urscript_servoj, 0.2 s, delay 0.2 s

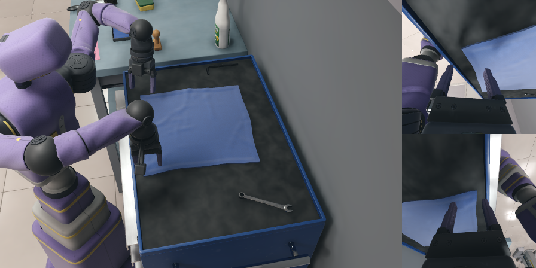R joints 115 -2 -98 74 -68 87 -58, 355 82 59, 0 0 -100, -74 -67 0, 48. L joints 83 131 -63 138 122 -87 -62, 150 304 59, 9 -26 -96, 95 31 1, 58. Torso joints 340. Camera 856 -389 906, -39 55 -74, 83 56 -1
servoj([2.0154, -0.0366, -1.7121, 1.2949, -1.1919, 1.5213, -1.0048]) # right
rq_move(75) # right
servoj([1.4428, 2.2866, -1.1013, 2.4011, 2.1325, -1.5252, -1.0871]) # left
rq_move(38) # left
set_torso([0.340])

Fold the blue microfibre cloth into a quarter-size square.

servoj([1.9463, -0.0329, -1.7608, 1.3461, -1.2497, 1.4432, -0.9712]) # right
servoj([1.4353, 2.3133, -1.2755, 2.4421, 2.0121, -1.4032, -1.1338]) # left
